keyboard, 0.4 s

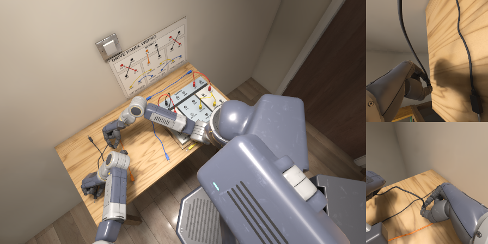R -346 885 342, -14 82 -56, -97 0 24, 2, tips 16 34 125, 16 56 126, 7 45 63, -10 43 56, -22 42 51. L -392 912 136, -12 81 -58, 97 -2 -23, 0, tips 15 -38 124, 16 -60 125, 7 -44 70, -10 -40 61, -21 -39 56. Base. Camera 957, -3 89 45, 100 3 0

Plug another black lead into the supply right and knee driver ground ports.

R> d24 r37 w24 q3 x2 L> d34 r44 w47 i13 e4 l6 middle 0 0 -3 ring 0 0 -3 little -1 -1 -2
